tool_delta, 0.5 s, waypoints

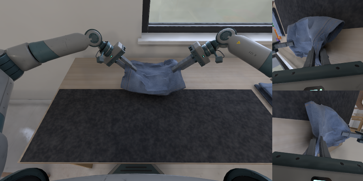R 224 441 498, -69 72 0, -72 -69 0, 12. L -17 441 497, 69 73 0, -73 69 1, 16. Base. Head 0 52. Camera 553, 0 79 62, 100 0 0

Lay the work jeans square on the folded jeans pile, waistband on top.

R505503492499499501494 L503494496501500500492 B500500500
